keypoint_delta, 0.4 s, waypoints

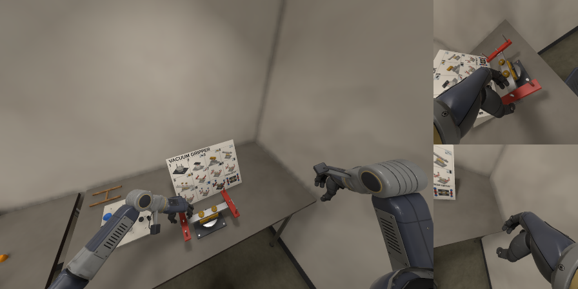R 365 435 298, 0 100 0, 33 0 94, 44, tips 15 18 124, 24 76 125, 6 76 125, -10 40 66, -22 39 59. L -157 659 310, -1 100 0, -89 -1 -45, 44, tips 15 -17 124, 23 -77 125, 6 -77 125, -10 -41 65, -22 -39 59. Base. Camera 804, 0 61 79, 100 0 0

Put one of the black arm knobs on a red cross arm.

R499500499500500497502499506t500500500i500500500m500501500r500500500l500500500 L466466508507501482494501517t500499500i500500500m500500500r500501501l501500500 B500500500
